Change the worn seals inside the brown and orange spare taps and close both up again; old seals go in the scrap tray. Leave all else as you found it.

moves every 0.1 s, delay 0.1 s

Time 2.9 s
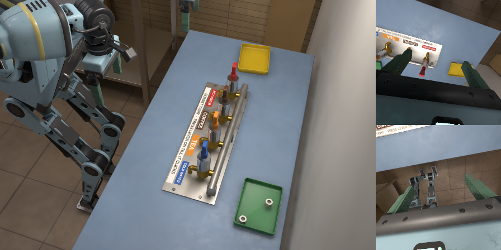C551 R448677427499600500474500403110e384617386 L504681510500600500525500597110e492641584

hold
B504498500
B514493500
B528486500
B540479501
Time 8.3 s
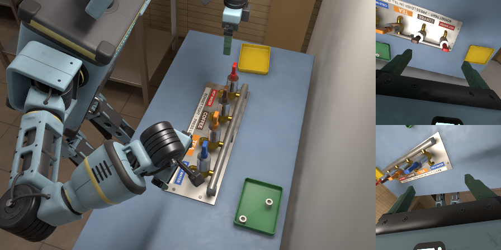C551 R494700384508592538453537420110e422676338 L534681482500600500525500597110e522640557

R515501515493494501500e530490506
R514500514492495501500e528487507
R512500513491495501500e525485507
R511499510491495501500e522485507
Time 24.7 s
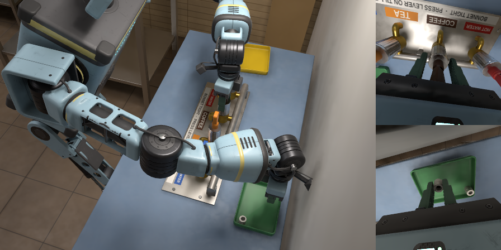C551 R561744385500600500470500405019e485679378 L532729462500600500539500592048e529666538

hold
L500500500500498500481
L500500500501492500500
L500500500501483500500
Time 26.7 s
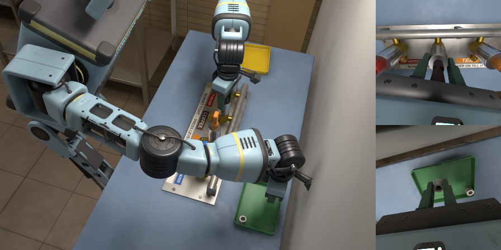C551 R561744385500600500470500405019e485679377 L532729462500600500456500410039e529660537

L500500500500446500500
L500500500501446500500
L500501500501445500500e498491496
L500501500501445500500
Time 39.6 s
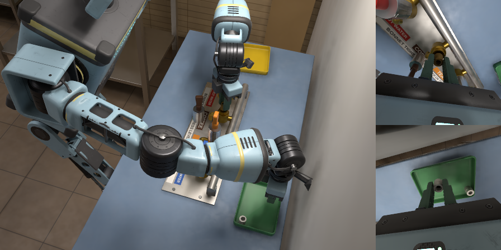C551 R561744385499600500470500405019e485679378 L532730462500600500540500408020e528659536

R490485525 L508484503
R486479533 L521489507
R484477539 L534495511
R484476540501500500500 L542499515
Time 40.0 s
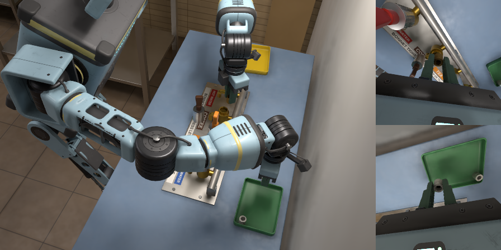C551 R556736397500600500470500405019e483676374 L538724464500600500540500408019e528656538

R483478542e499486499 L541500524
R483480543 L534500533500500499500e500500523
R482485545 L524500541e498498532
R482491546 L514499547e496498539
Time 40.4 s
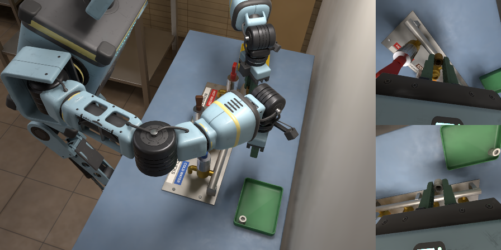C551 R548727416500600500470500405019e483670373 L554724476500600500540501408019e528657545

R482495546 L508499550
R481498546 L506500550
R481500546 L505500549
R481500546 L504501549
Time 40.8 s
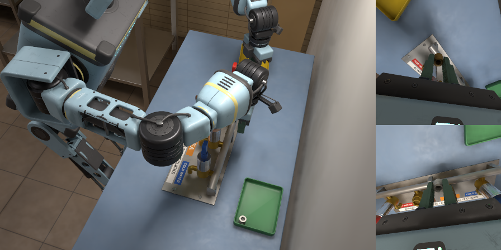C551 R540725436500600500470500405019e486668379 L558724497500600500540500408019e526657563

R481500546e510497521 L504505549
R481501546e511496525 L505511548
R484504539 L505518546500500500500
R489508528 L504524542e485510528
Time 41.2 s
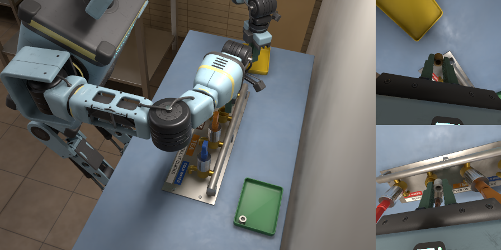C551 R532725456500600500470500405019e491668388 L560727519500600500540500408019e520660580

R494509515 L504529539e486511524
R498504506 L504530538e487513521
R499501501 L504527533e488512518
L503519525e492507511
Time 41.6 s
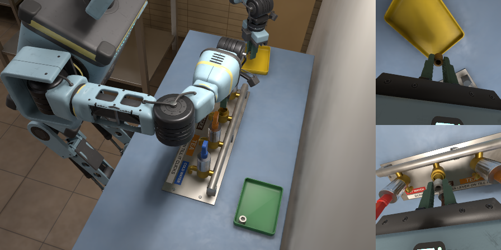C551 R529728462500600500470500405019e493669393 L562739535500600500540500408019e514665591

L501512515
L501505506
hold
hold
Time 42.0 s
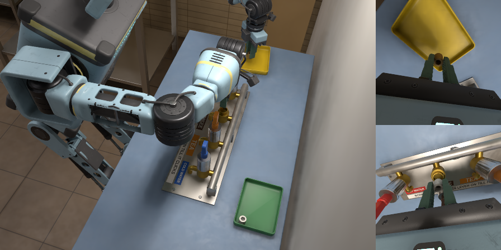C551 R529728462500600500470500405019e492669393 L563745542500600500540500408019e511667595

hold
R500501500 L500501499
R500504500 L500503499
R500505500 L500505500
R500505500 L500505500
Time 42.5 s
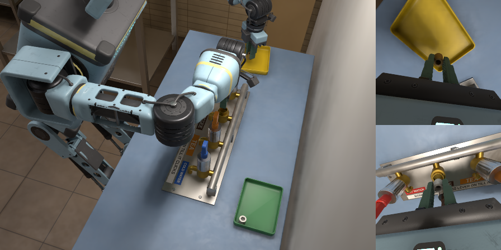C551 R529729462500600500470500405019e493670393 L563745542500600500540500408019e512668594

R500505500 L500505500
R500506500 L500506500
R500505500 L500506500
R500505500 L500506500
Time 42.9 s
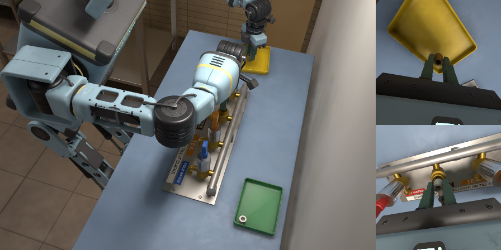C551 R529731462500600501470500405019e493671393 L563748542500600500540500408019e512669594

R500505500 L500505500
R500505500 L500505500
R500505500 L500505500
R500505500 L500505500
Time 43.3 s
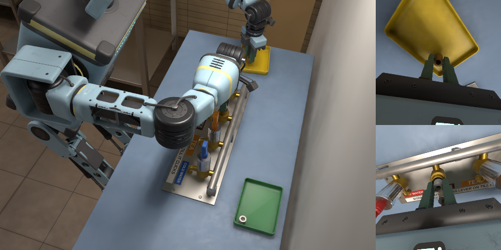C551 R529734462500600500470500405019e493672394 L563750542500600500540501408019e512670594

R500505500 L500506500
R500505500 L499506500
R500504500 L500504500
hold
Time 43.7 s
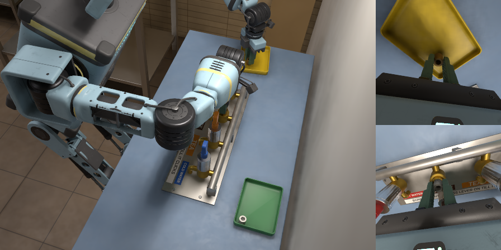C551 R529736462500600501470500405019e493674394 L563753542500600500540501408019e512671593

L500500500
hold
hold
R500501500500500500514 L500500500500500500517
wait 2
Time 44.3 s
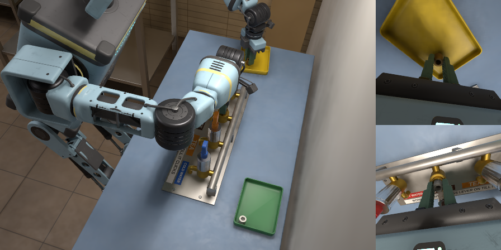C551 R529736462500600500470500405019e493674394 L563753542500600500540501408019e513671593

hold
R500496500 L500496500
R500491500 L500490500
R500483500 L500482500
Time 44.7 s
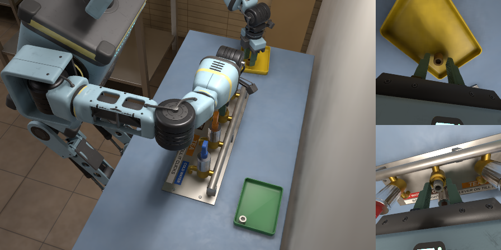C551 R529736462500600500470500405033e493674394 L563752542500600501540501408036e512671593

R500476501 L500474500
R506477492 L494470494
R517484478 L482470485
R525492465e495494486 L474470476e496485501
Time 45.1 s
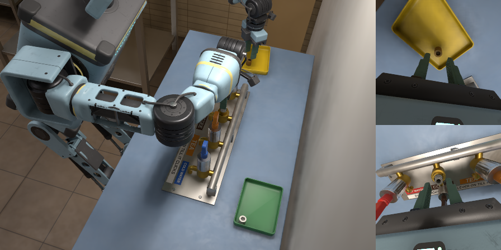C551 R530727461500600500470500405033e492669393 L562742541500600500540500408036e511667595

R528497457e493496483 L470468473
R524500452 L468468472
R516500449 L468470471500500500500
R508501447 L466476469
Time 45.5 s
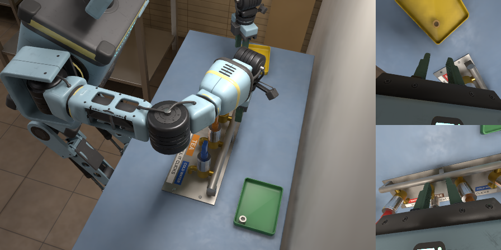C551 R540725446500600501470500405033e489668385 L551730531500600500540500408036e510661595

R502500446 L463482466
R498501446e480498469 L463490464
R497500446e480498471 L465496461
R497500446e479499473 L469499457500500501520e519488464
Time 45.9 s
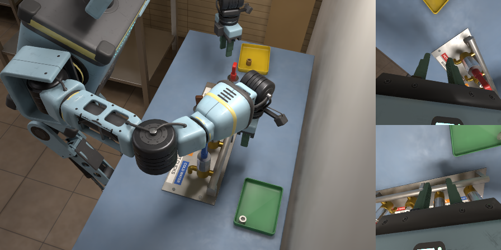C551 R543725419500600501470501405033e481669372 L533720515501600500540500408036e514656589

R497501446e479501476 L475500454e519488457
R498505447e481502479 L480500451e520491452
R497513448 L482501450e517494450
R498520451 L484500450e513494448
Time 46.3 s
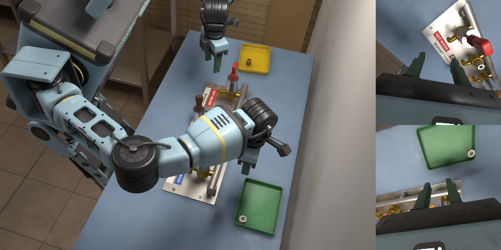C551 R542726396500600501470501405033e472669361 L522719495500600500540500408056e522651570

R498527453 L484500449
R497527460499500500500 L484500455
R498521470 L485500466
R499513483 L489500481
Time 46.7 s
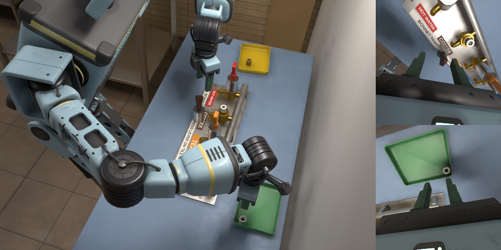C551 R541736375500600501470501405033e466674356 L514719473500600501540500408056e526649547

R499505494 L495500493
hold
R500500500
hold
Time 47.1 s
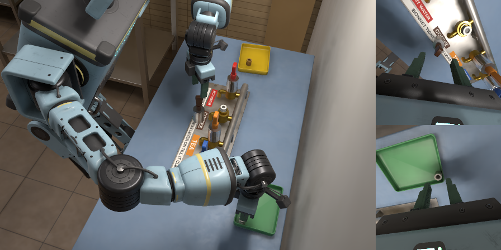C551 R540740371500600500470500405033e465676355 L511719468500600500540500408056e526649541

R500506501 L501507500
R500517502 L501520500
R500524501 L501534500
R500524500 L500545500
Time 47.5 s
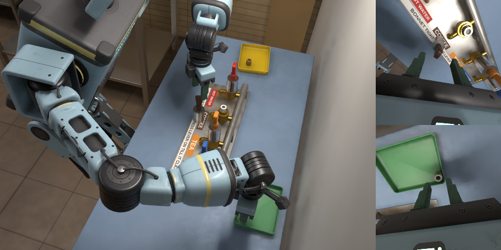C551 R540743371500600500470500405033e465678355 L512723468500600500540500408056e527651541

R500519500e502505502 L500547500e504523492
R500512501 L500540500
R500505501 L500528500
L499516500
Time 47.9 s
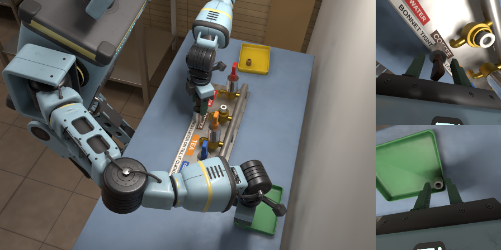C551 R540751371500600500470500405033e466681356 L512742468500600500540500408056e529661538

L500507500
hold
hold
R500501500500500500479 L500500500500500500473
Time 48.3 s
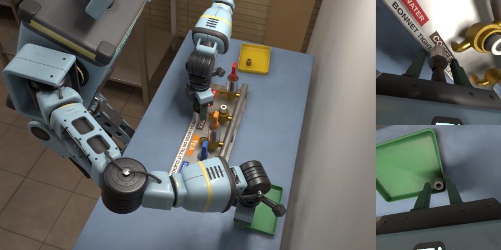C551 R540752371500600500470500405033e466681356 L512747468500600500540500408056e529664537

hold
R500500500
hold
R500499500 L500498500
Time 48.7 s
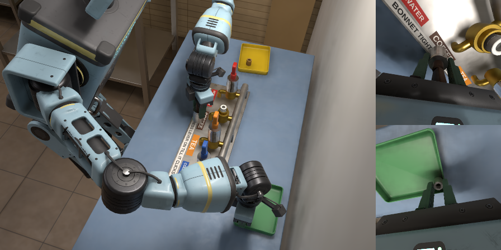C551 R540752371500600500470500405020e466681356 L512747468500600500540500408038e529664537

R500494500 L500489500
R500487500500500500490 L500477500
R500478500 L500464500
R500474500 L500456500e496473506
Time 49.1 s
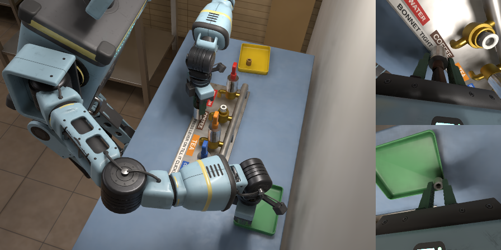C551 R540748371500600500470500405019e465680356 L512740468500600500540500408038e529662538

R499482500 L501453500
L504455499
R500500500 L518466494
L533479489
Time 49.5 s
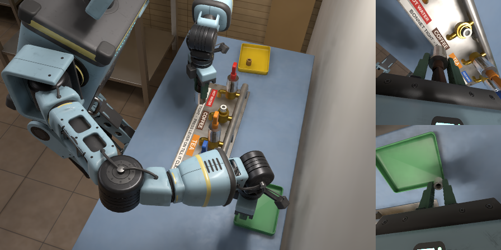C551 R540742371500600500470500405019e465677355 L513720467500600500540500408038e527651541

L541492487
L540501487
L528511491
L514517496
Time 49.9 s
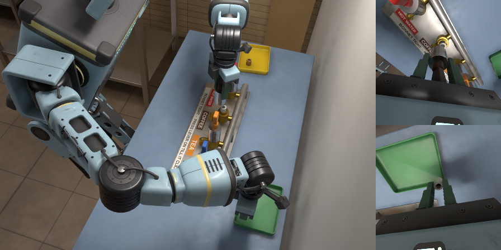C551 R540742371500600500470500405019e465677355 L530718462500600500540501408038e527651538

L504512499
L501504499
hold
R500500500 L500500500
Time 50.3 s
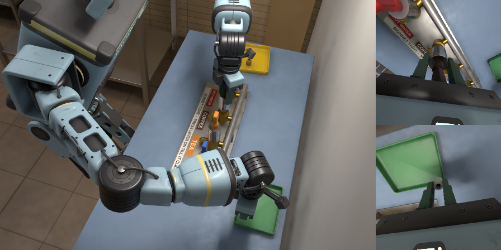C551 R540742371500600500470500405019e465677355 L532722461500600500540500408038e528655537

hold
L500502501
L500504501
L500505500
L500505500
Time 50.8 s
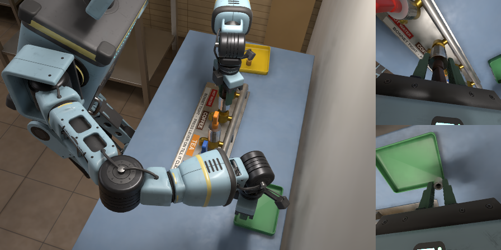C551 R540742371500600500470500405019e465677355 L532723462500600500540500408038e528655537

L500505500
L500504500
L500504500
L500505500
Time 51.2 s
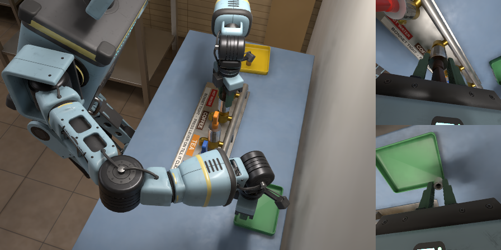C551 R540742371500600500470500405019e465677355 L532725462500600500540500408038e528656537

L500505500e500500499
L500505500e500500499
L500504500e500500500
L500504500
